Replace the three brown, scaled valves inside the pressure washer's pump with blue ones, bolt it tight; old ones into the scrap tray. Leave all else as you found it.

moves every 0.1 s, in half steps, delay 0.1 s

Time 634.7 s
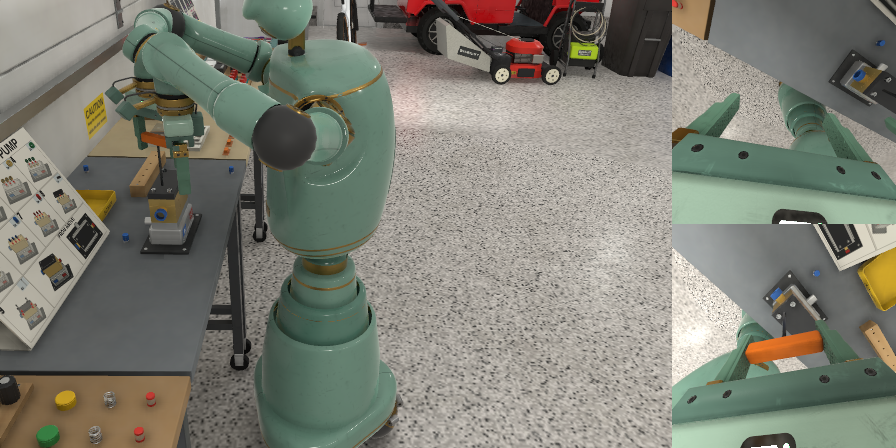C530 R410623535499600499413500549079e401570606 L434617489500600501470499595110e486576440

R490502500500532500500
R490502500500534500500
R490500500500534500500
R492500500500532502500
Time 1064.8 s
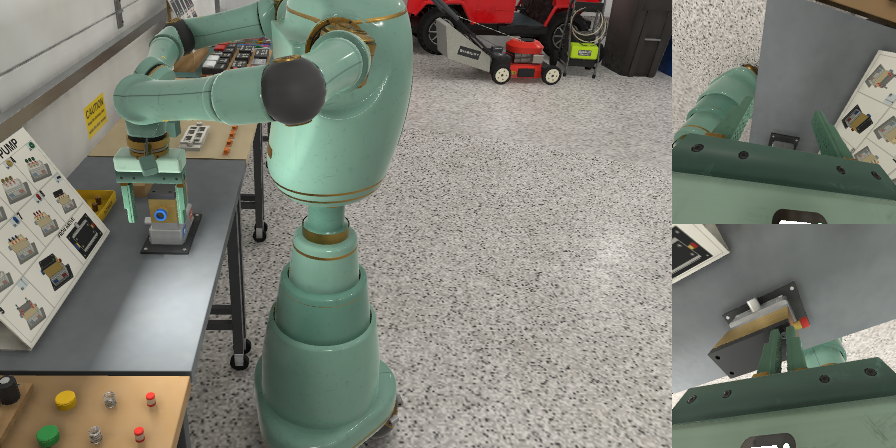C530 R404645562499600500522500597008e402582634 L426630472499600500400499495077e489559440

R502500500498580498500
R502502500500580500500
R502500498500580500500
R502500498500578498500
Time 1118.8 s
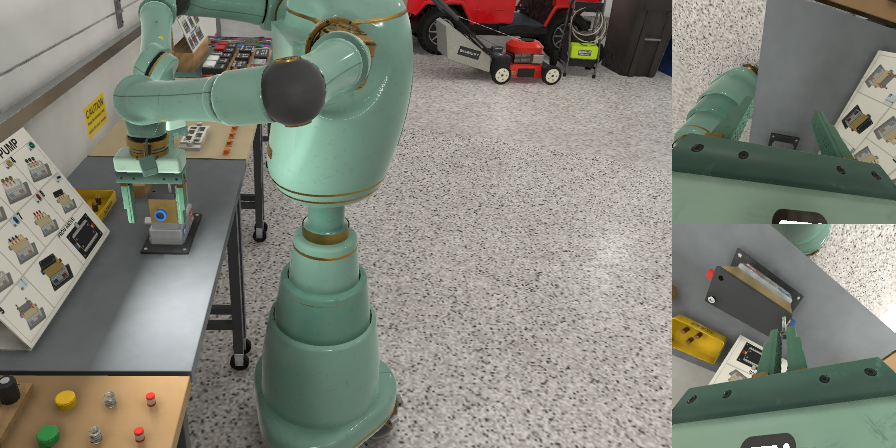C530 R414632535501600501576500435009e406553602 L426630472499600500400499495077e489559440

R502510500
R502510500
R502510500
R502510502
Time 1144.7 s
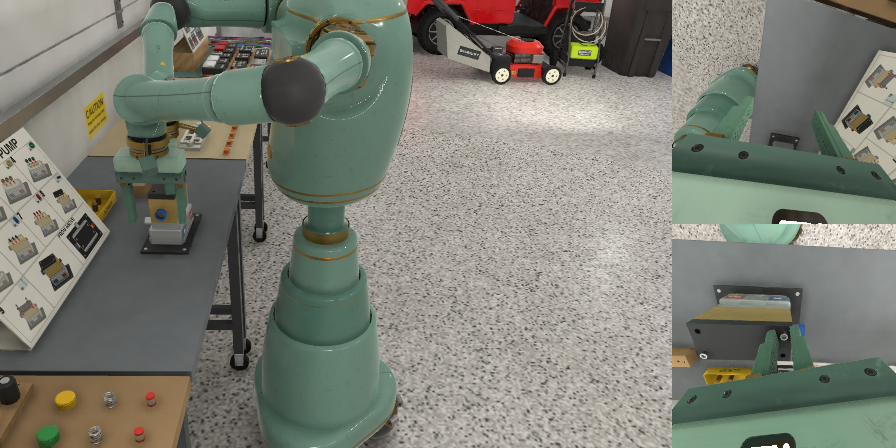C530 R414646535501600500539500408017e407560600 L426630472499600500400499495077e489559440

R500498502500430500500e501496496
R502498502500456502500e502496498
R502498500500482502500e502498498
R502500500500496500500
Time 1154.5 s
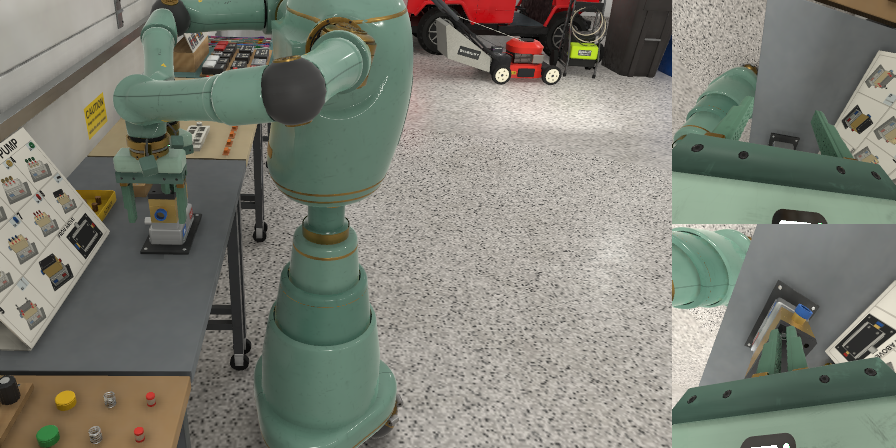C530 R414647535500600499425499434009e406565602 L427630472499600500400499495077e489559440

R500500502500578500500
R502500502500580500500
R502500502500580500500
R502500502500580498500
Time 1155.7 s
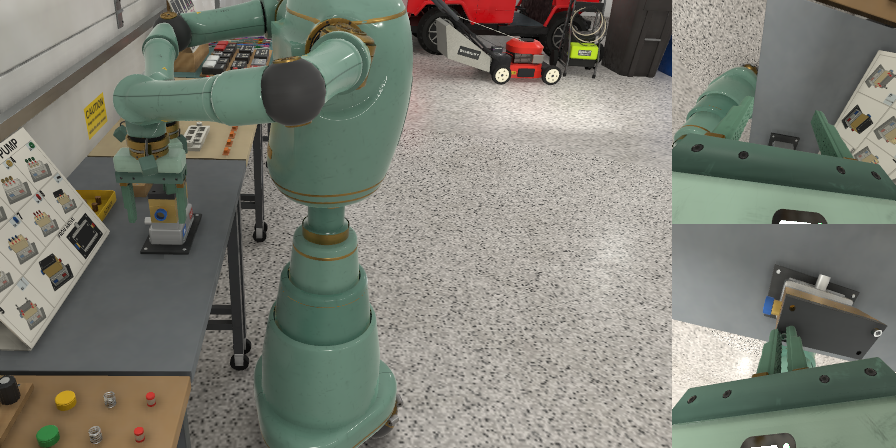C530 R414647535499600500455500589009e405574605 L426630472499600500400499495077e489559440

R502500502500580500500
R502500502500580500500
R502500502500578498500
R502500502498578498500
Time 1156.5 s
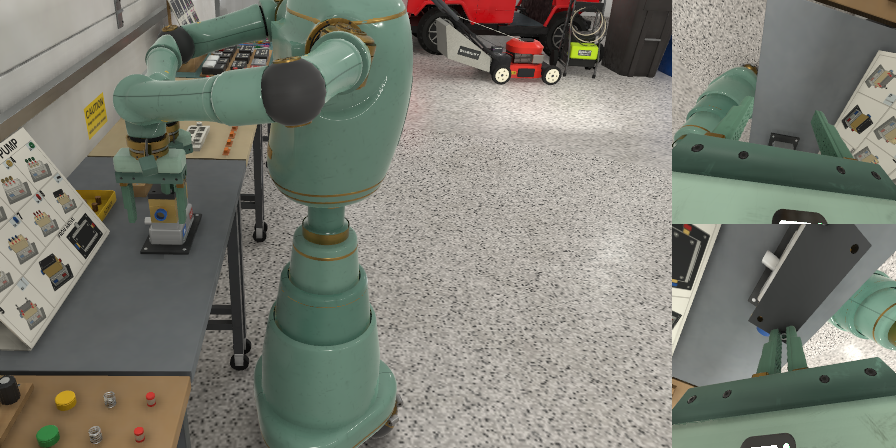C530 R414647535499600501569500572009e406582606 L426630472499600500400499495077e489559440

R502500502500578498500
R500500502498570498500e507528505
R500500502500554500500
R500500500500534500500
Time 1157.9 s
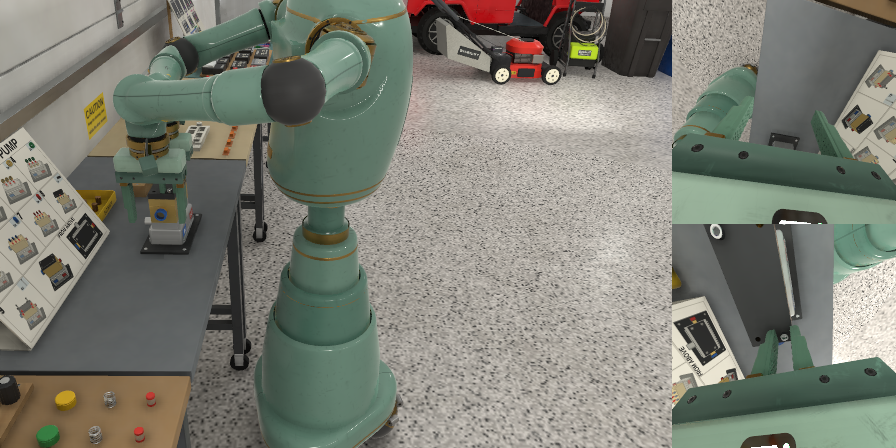C530 R414647535500600501600500507017e408589607 L426630472499600500400499495077e489559440

R502500500500466500500
R500500500500440500500
R500500500500416500500
R500498500500402500500
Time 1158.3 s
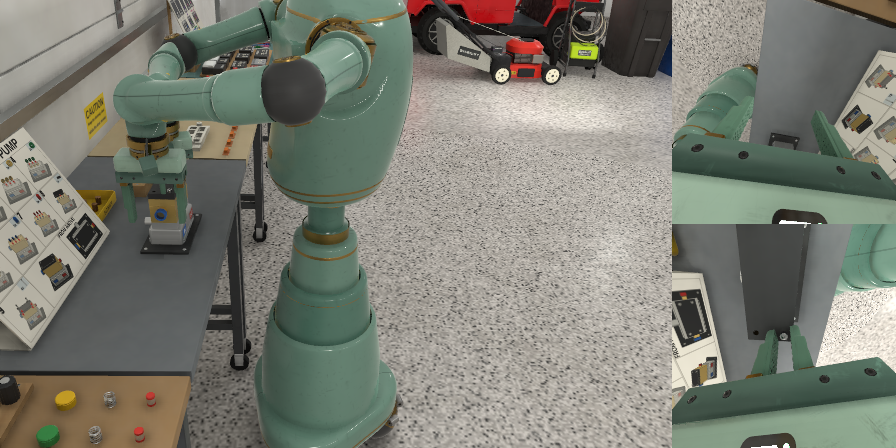C530 R414647535500600501592500540018e407587607 L426630472499600500400499495077e489559440

R500498502500398500500
R500500500500398500500
R500500500500398500500
R500498500500398500500
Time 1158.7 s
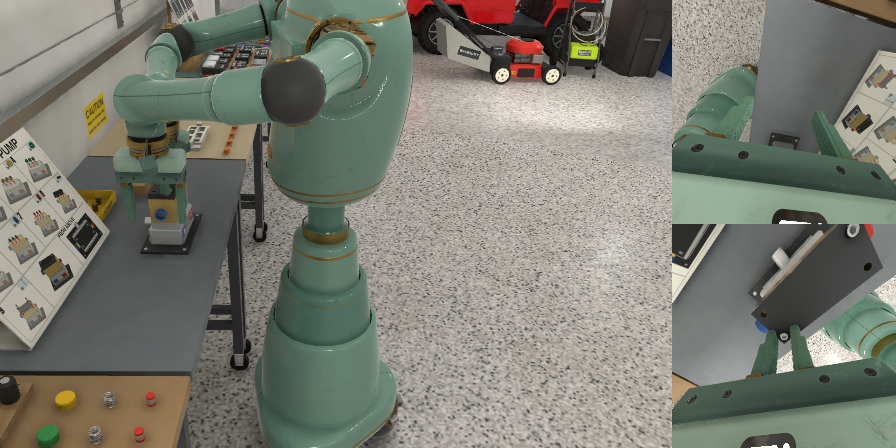C530 R414647535499600500537500593017e406581606 L426630472499600500400499495077e489559440

R500498502500398500500
R500500502500398500500
R502500500500398500500
R502500500500398500500
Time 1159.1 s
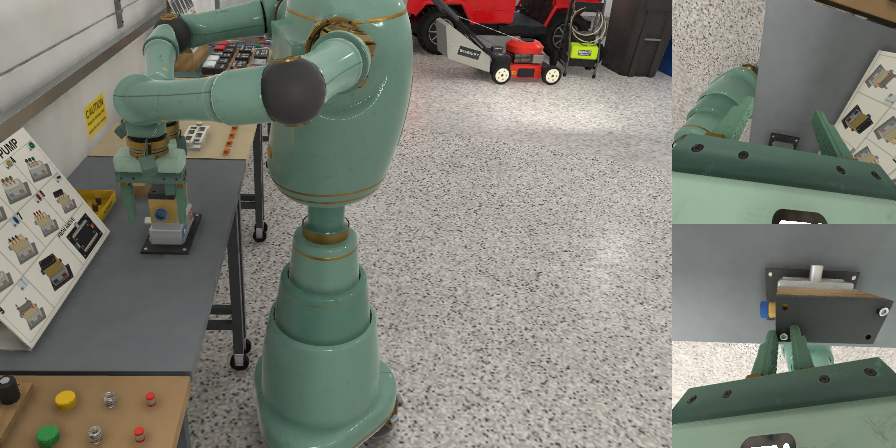C530 R414647535499600500461500592018e405575605 L426630472499600500400499495077e489559440

R502500502500398500500
R500500502500398500500
R500500502500396500500
R500500502500396500500e500488498
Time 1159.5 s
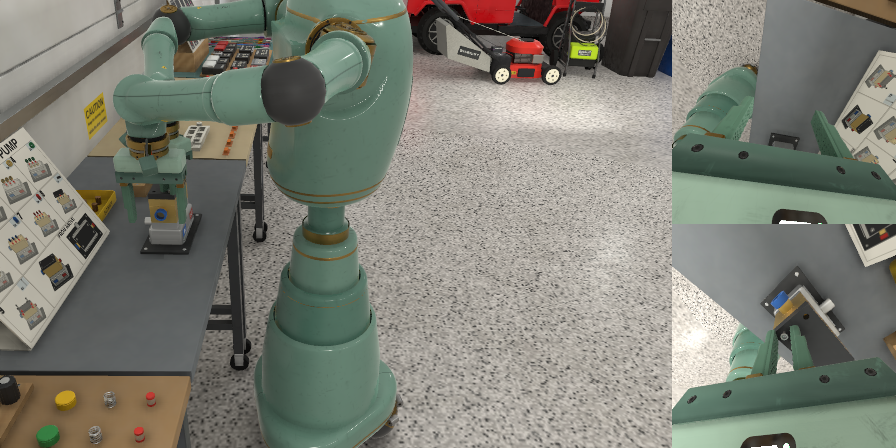C530 R414647535499600499407500538017e405570603 L426630472499600500400499495077e489559440

R500500502500398500500
R500500500500398500500
R500500500500398500500
R500500502500398500500
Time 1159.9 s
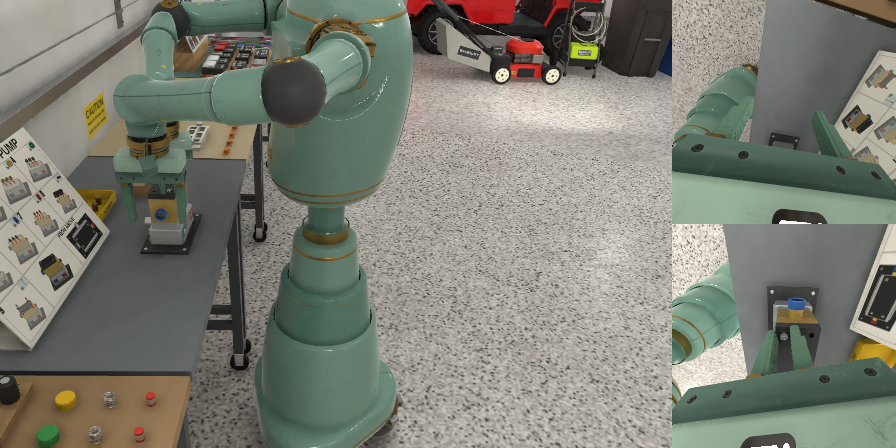C530 R414647535500600499408500461017e406567602 L426630472499600500400499495077e489559440

R500500502500396500500
R500500502500396500500
R500500500500398500500
R500500500500398500500
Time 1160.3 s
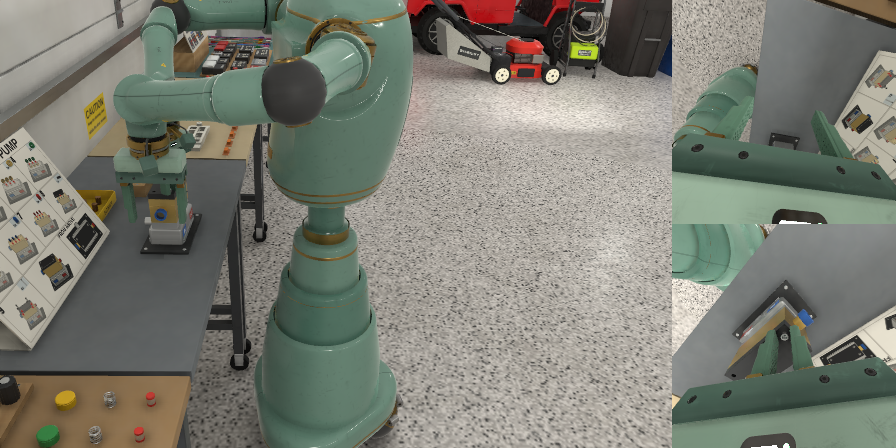C530 R414647535501600499462500407018e406563601 L427630472499600500400499495077e489559440

R498500500500398500500
R498500500500398500500
R500500502500396500500
R500500500500408500500
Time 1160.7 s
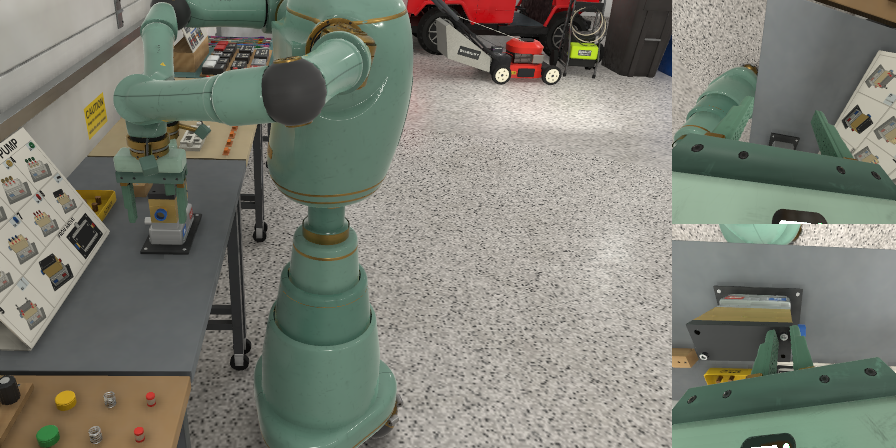C530 R414647535501600500538500408017e407560600 L427630472499600500400499495077e489559440

R498500500500430500500
R498498500500456500500
R500498500500482500500
hold
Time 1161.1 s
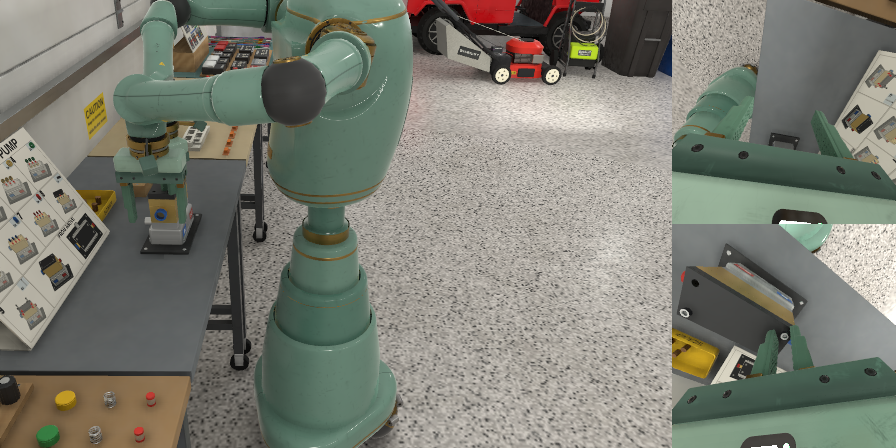C530 R414647535501600501575500434018e407559599 L426630472499600500400499495077e489559440

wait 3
R502500502
hold
hold
R500498500500500500489
hold
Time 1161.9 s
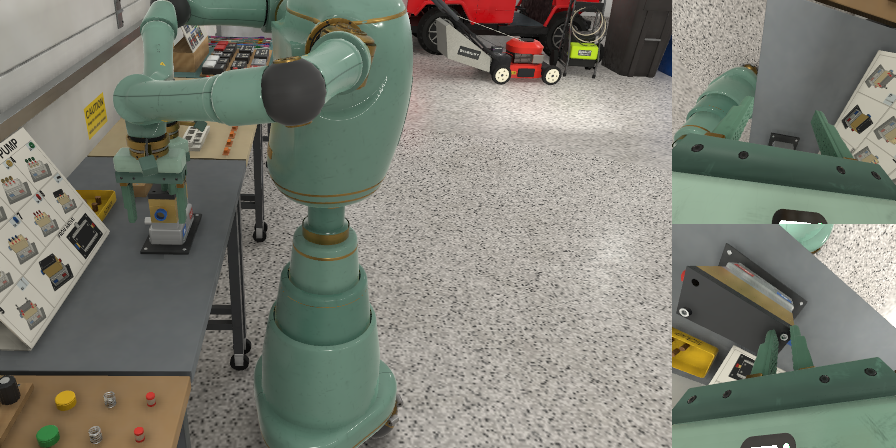C530 R414647535501600501575500434018e407559599 L426630472499600500400499495077e489559440

hold
hold
R500500502500502502500
R500500500500516502500
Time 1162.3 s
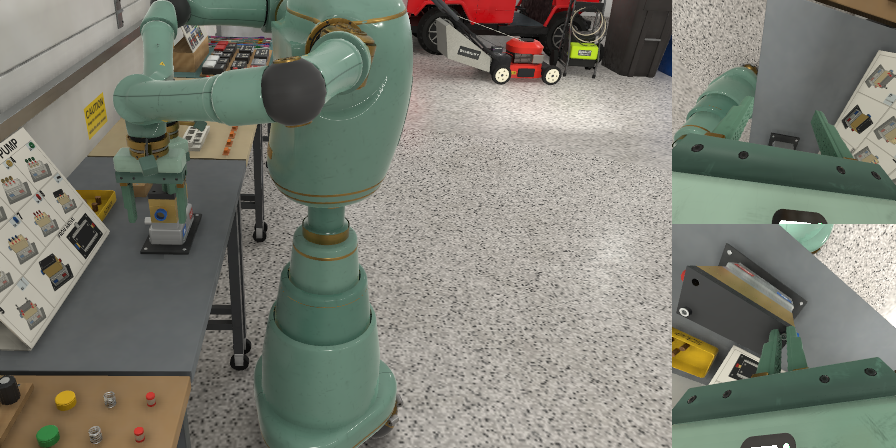C530 R414647535501600501575500434009e407559599 L426630472499600500400499495077e489559440

R500500500500534500500
R500500500498556500500
R500500500498572500500
R502500502500578500500
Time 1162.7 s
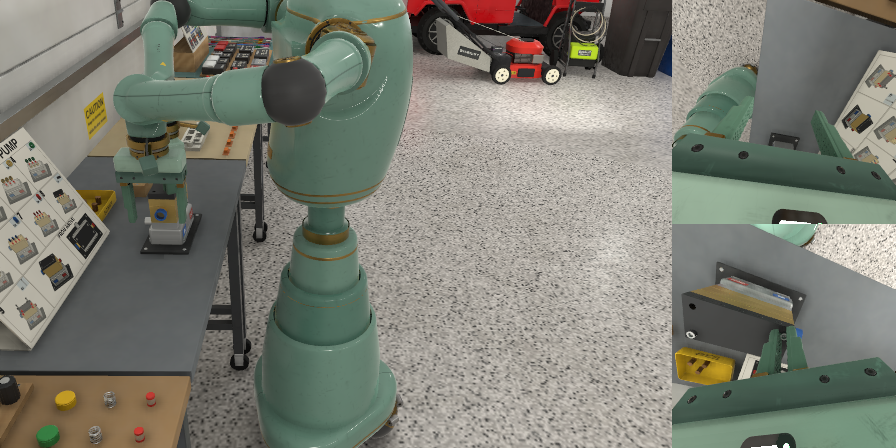C530 R414647535500600500550500414009e407559599 L426630472499600500400499495077e489559440

R502500502500580500500e497516507
R502500502500580498500e495516507
R502500500500580498500e497512505
R502500502500580500500
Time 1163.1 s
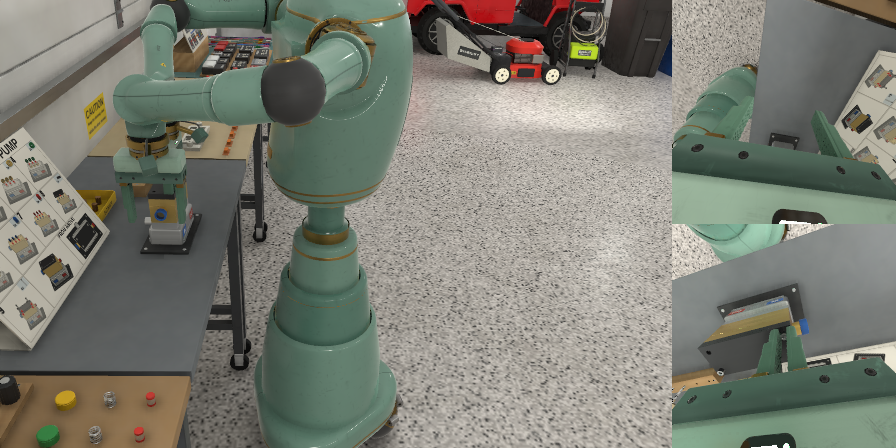C530 R414647535501600500492500400009e406562600 L427630472499600500400499495077e489559440

R502500502500580500500
R502500502500580500500
R502500502500580500500
R502500502500580500500
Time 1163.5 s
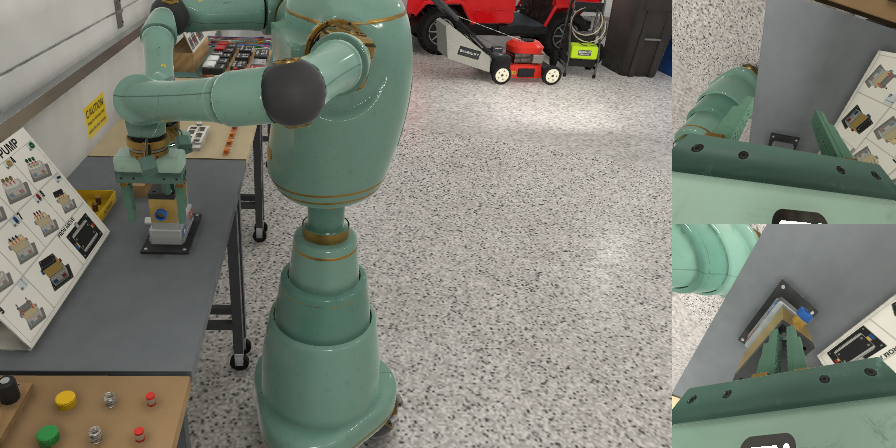C530 R414647535500600500436500423009e406564601 L426630472499600500400499495077e489559439

R502500502498578500500
R502500502498578500500
R503500504500576498500
R503500504500558498500
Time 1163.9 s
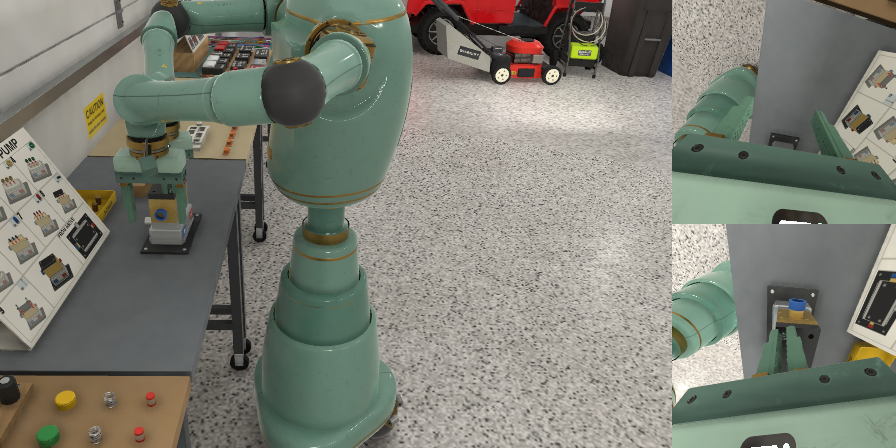C530 R414647535499600499404499473009e405566602 L426630472499600500400499495077e489559439

R502500502500538500500
R502500502502528500500
R502498500500488500500
hold
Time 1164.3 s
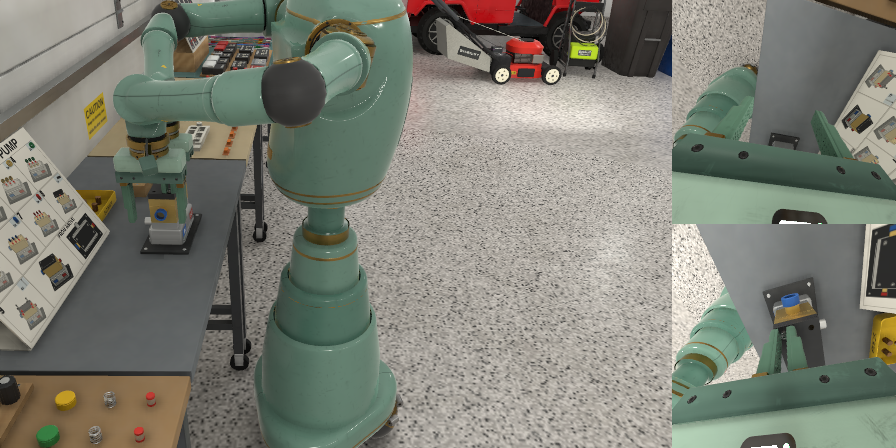C530 R414647535500600499400500499009e405567603 L426630472499600500400499495077e489559439

hold
hold
hold
R502498502500500500512
hold
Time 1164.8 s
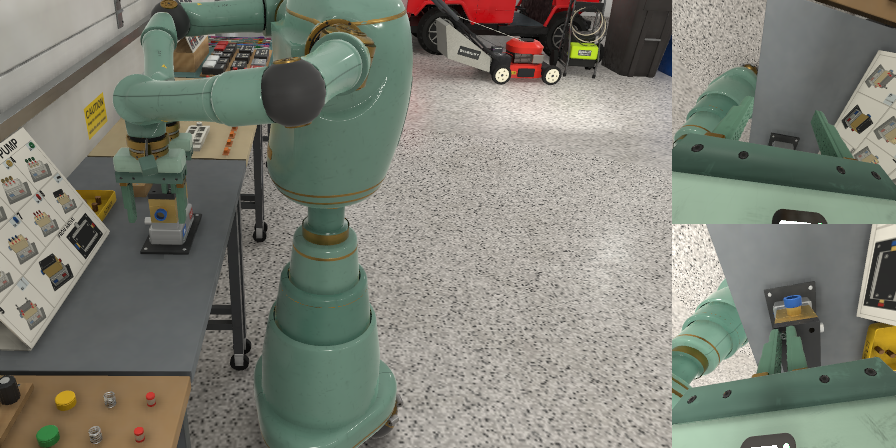C530 R414647535499600499401499490009e405567603 L426630472499600500400499495077e489559439

hold
hold
R498494500
R500484500
R498476509
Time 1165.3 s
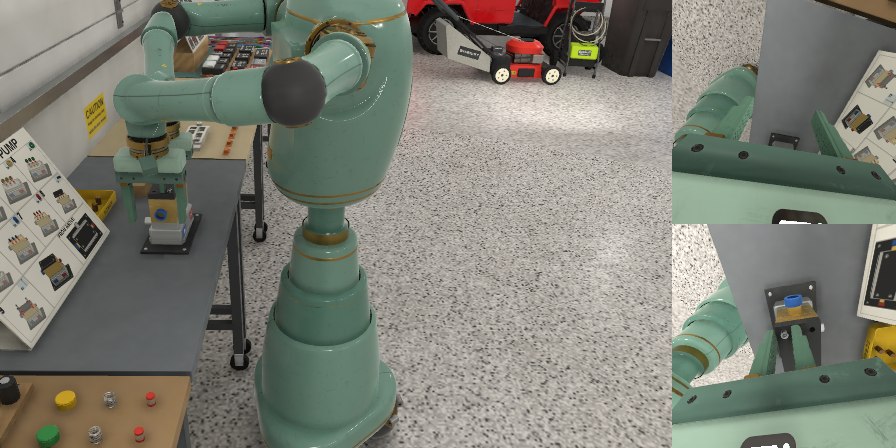C530 R414646535499600499401499490021e405566603 L426630472499600500400499495077e489559439

R490470522
R481474540
R474488556
R472498566500502500500
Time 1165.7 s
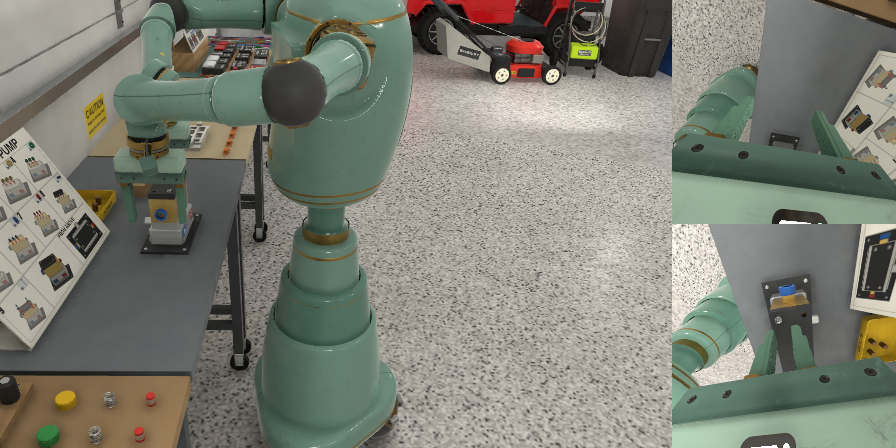C530 R412641540499600498401499490021e403562608 L426630472499600500400499495077e489559439

R470502569
R470502569502502498500
R472500568
R472500566500502500500
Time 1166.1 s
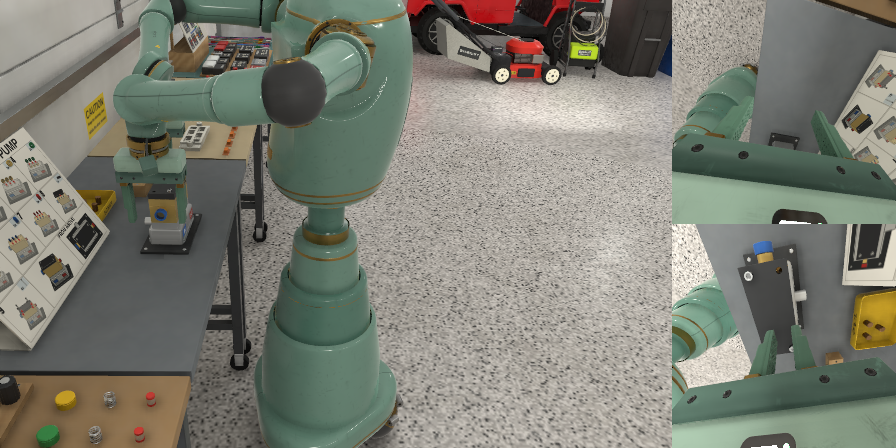C530 R405641554500600498400500491021e400561623 L426630472499600500400499495077e489559439

R470500567
R470500567502502500500
R468502567
R468502567
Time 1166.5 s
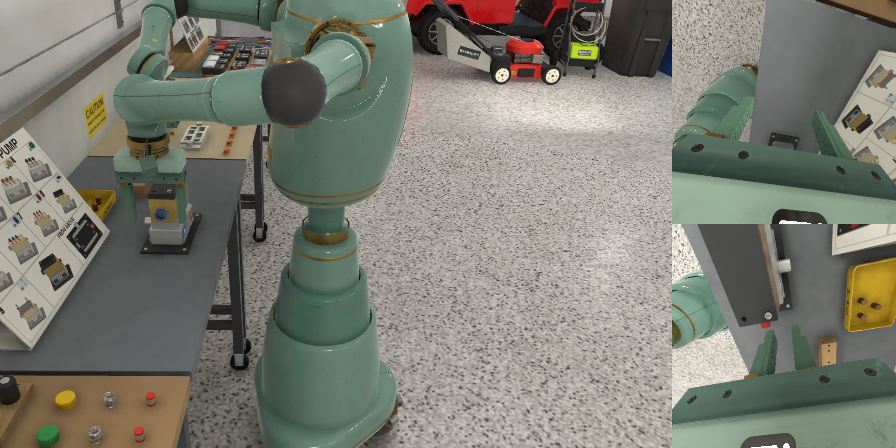C530 R398641569500600498400500492021e400559637 L426630472499600500400499495077e489559439

R468500567500502500500
R468502567
R468504567
R470508565502502500500
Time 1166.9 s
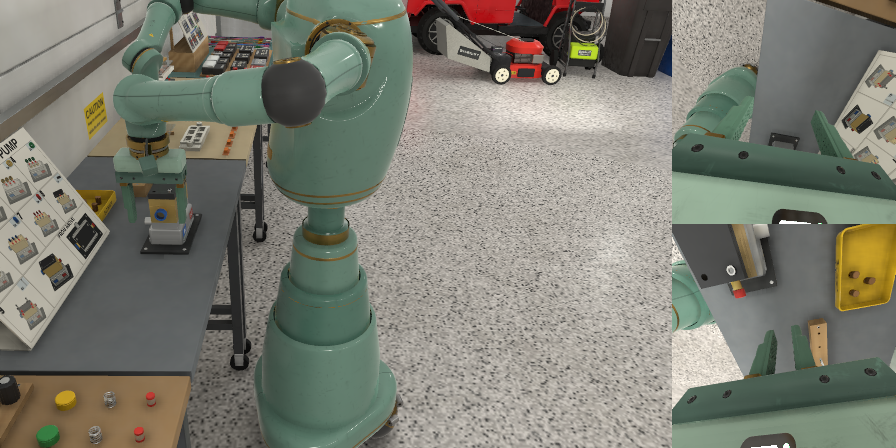C530 R391641584500600498400500493021e402558651 L426630472499600500400499495077e489559439

R471516564
R472522566
R470522567500502500500
R470520565
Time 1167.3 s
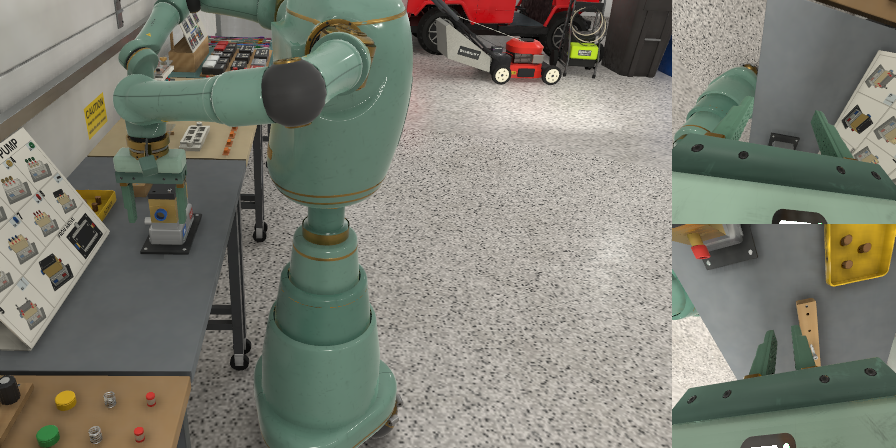C530 R385645598500600499400500494021e405560661 L426630472499600500400499495077e489559439

R469520563
R471520562
R471520562502502500500
R472522556
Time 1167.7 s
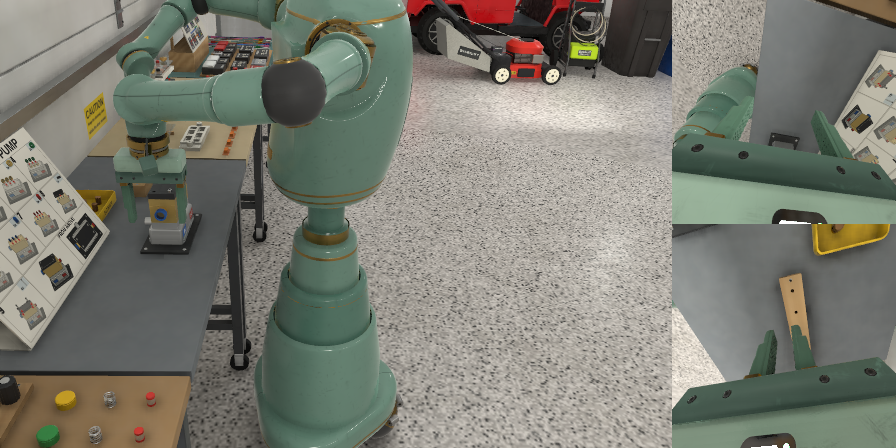C530 R378649613500600498400500495021e409562670 L426630472499600500400499495077e489559439

R476528547500502502500
R486530533
R494526513
R498518502
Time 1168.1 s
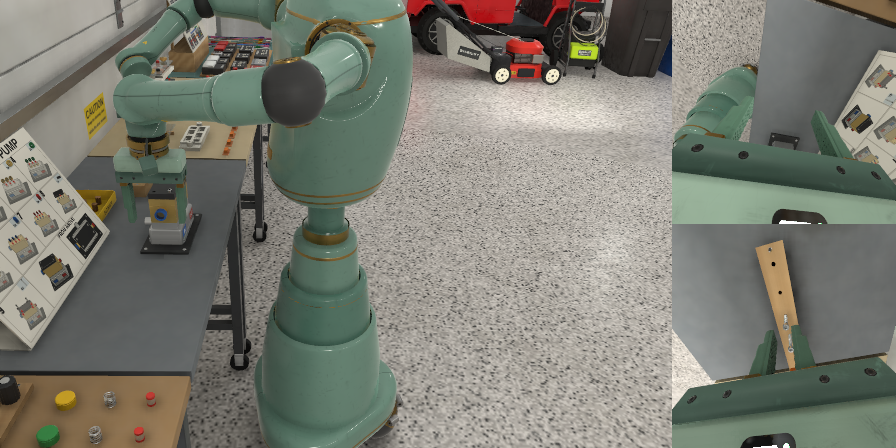C530 R373655623500600499400500496021e411565674 L426630472499600500400499495077e489559439

R500508498
hold
hold
hold
R502504500
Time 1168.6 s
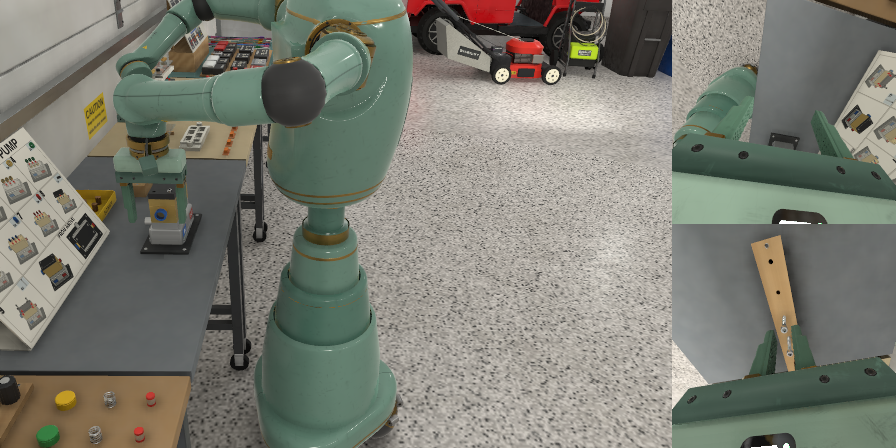C530 R373658623500600499400500496021e411567673 L426630472499600500400499495077e489559439

R500508500
R500510500
R500510500
R500510500
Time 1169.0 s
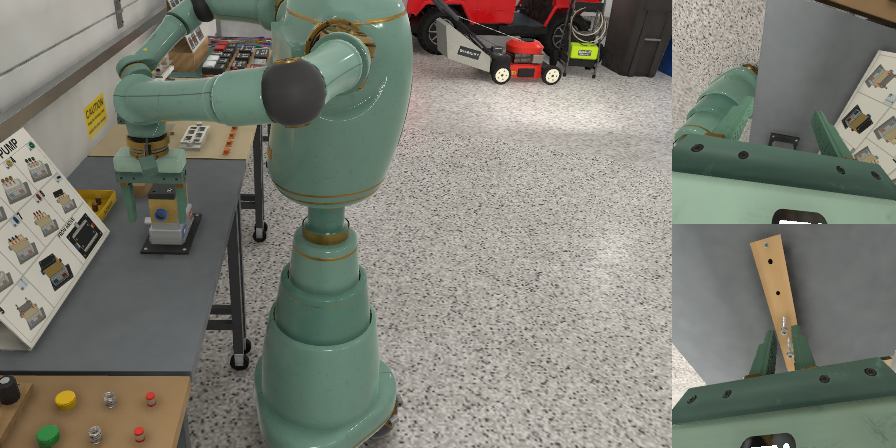C530 R373660623500600499400500496021e410567672 L426630472499600500400499495077e489559439

R500508500
R502508500
R502506500
hold
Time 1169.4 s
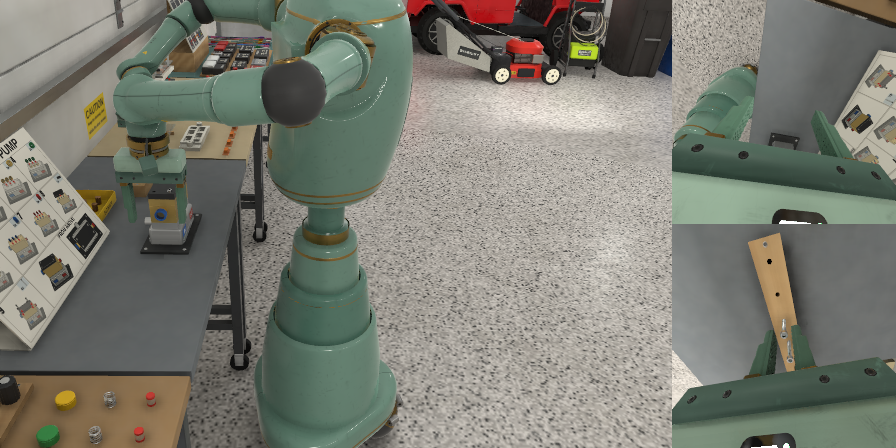C530 R373662623500600499400500496021e410569672 L426630472499600500400499495077e489559439

R500500502
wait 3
R500500500500500500479
hold
hold
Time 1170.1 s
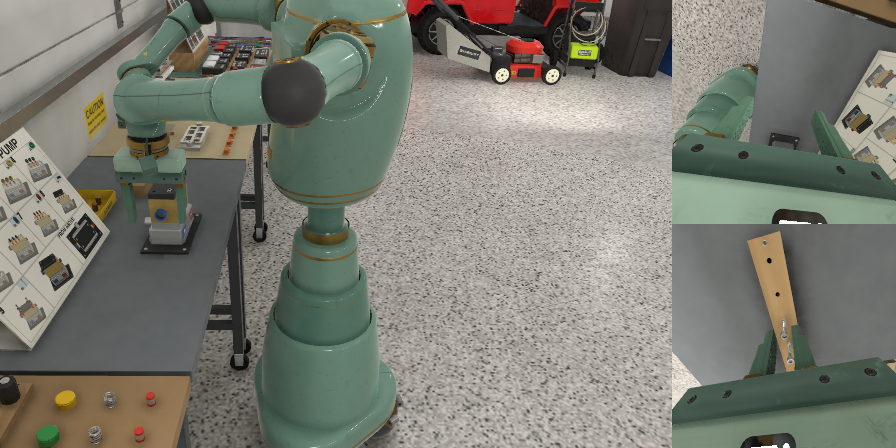C530 R372662623500600499400500496021e410569672 L426630472499600500400499495077e489559439

hold
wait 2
R500494500
R500490500
R500484502
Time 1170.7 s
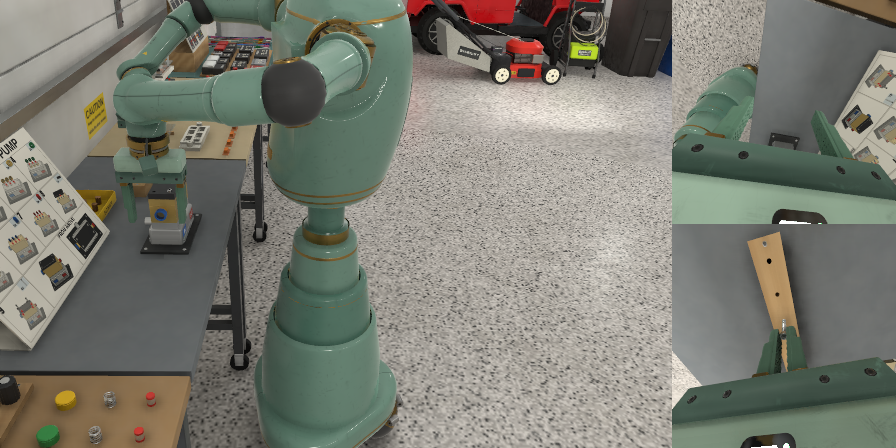C530 R372662623500600499400500496008e410569672 L426630472499600500400499495077e489559439

R500480502
R502474500
R502470500
R500470500
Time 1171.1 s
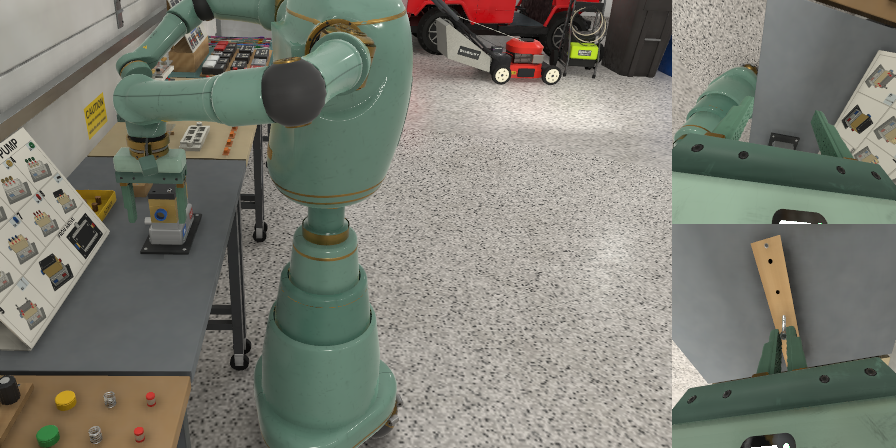C530 R372657623500600499400500496008e411567673 L426630472499600500400499495077e489559439

R500472500
R500474502
R500480502
R500486500
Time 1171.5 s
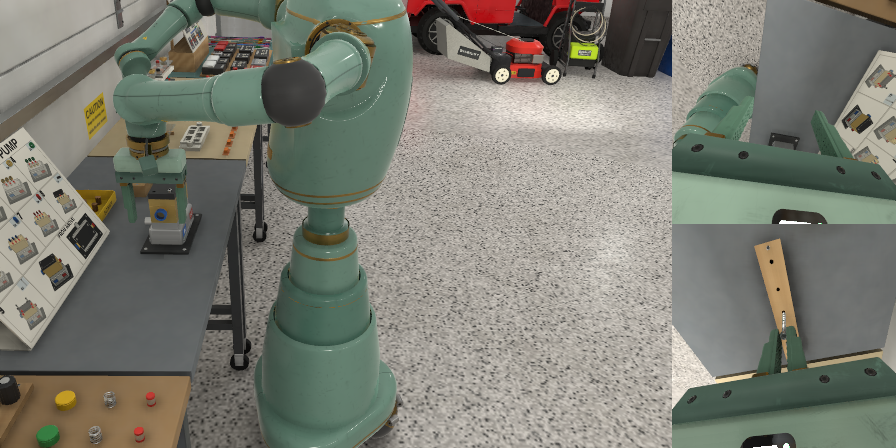C530 R372651623500600499400500496008e412564675 L426630472499600500400499495077e489559439

hold
R502496500
hold
hold
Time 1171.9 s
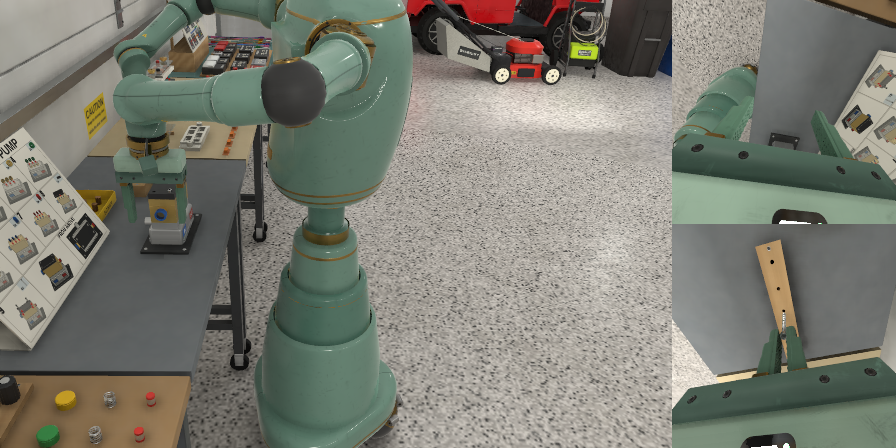C530 R372650623500600499400500496008e412563675 L426630472499600500400499495077e489559439

R500500500
R500498500
R500488500500498500500
R500476500500494500500
R500456498500488500500
R501442496500482500500
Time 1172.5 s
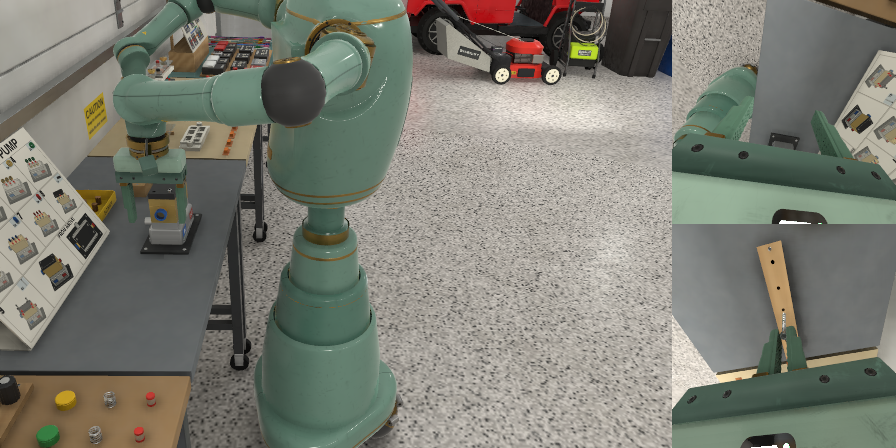C530 R372647623500600499400500494008e412561675 L426630472499600500400499495077e489559439

R510446486500476500500
R516460477502470500500e498470490 Le498500500
R521470470502466498500
R524476465500466498500
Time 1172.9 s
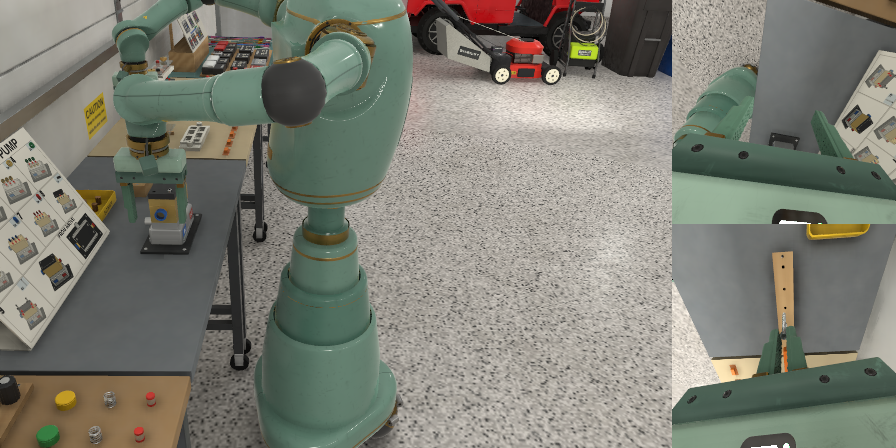C530 R374637620500600499403499476008e413555675 L427630472499600500400499495077e489559439

R526480463500464500500
R528480464500464500500
R528480464500466500500
R526480463500466498500
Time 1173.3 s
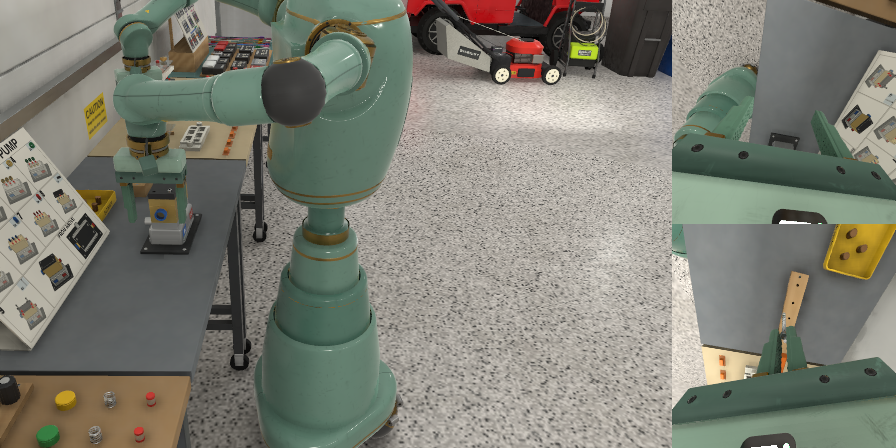C530 R379632612500600500413500451008e411551672 L426630472499600500400499495077e489559439

R526482463500464498500
R526482463500464500500
R526482465500466500500
R524484467500466498500
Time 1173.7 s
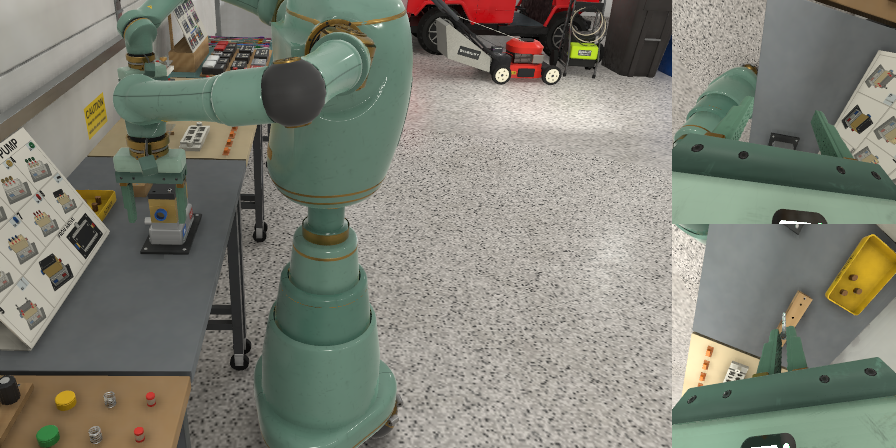C530 R385628604501600500429500429008e410548667 L426630472499600500400499495077e489559439

R522486467500464498500
R522486467498464500500
R520486468498464500500
R520488468500466500500
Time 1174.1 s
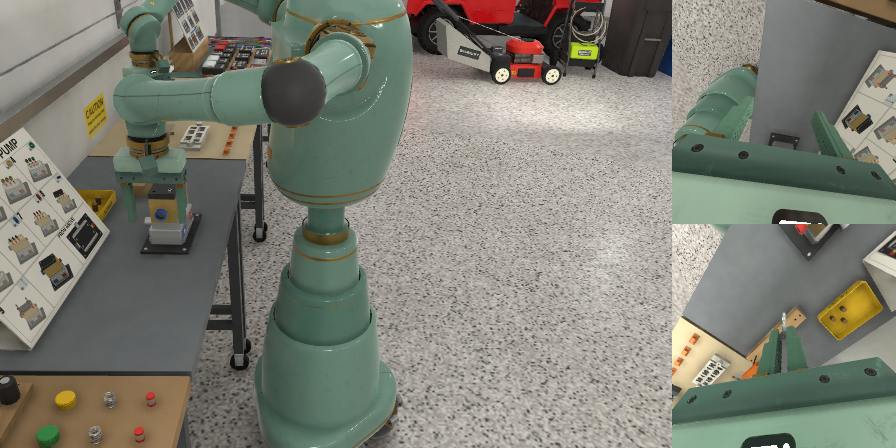C530 R390625597501600500451500413008e408546663 L426630472499600500400499495077e489559439

R521490470500466500500
R523490469500464500500
R523488469500464500500
R521486470500466500500
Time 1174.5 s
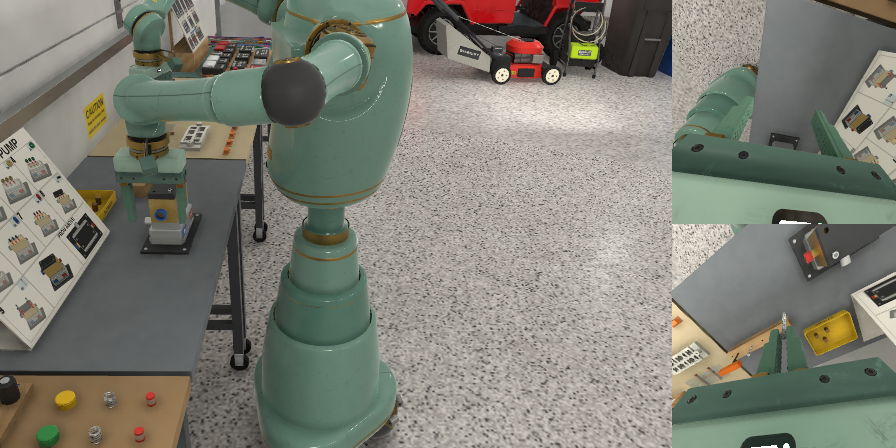C530 R394622590501600500476501403008e406544657 L426630472499600500400499495077e489559439

R521486470500466498500
R523486469500464498500
R521490470500464500500
R521494470500466500500
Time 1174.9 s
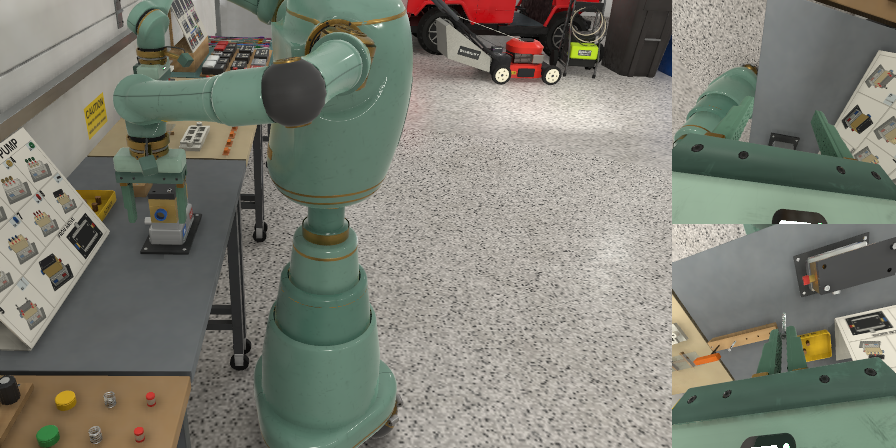C530 R399619583502600501503501400008e405541651 L426630472499600500400499495077e489559439

R521498470500466500500
R519502470500466500500
R520504468498464498500
R522504467498464498500
